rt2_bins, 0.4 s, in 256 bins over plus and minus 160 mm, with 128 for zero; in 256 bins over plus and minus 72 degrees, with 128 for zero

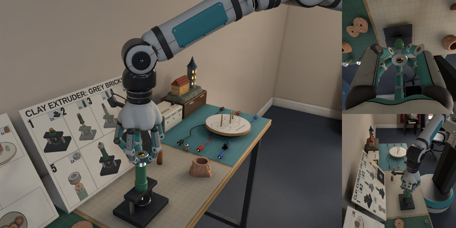R 653 414 177, 0 0 -100, -95 -30 0, 32, tips 0 -24 146, 24 -8 146, 15 20 146, -14 19 146, -22 -7 146. Camera 356 998 584, 32 -85 -41, -93 -36 2

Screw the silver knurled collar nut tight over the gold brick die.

0 128 128 125 128 128 128 227 128 128 128 128 128 128 128 128 128 128 128 128 128 128 128
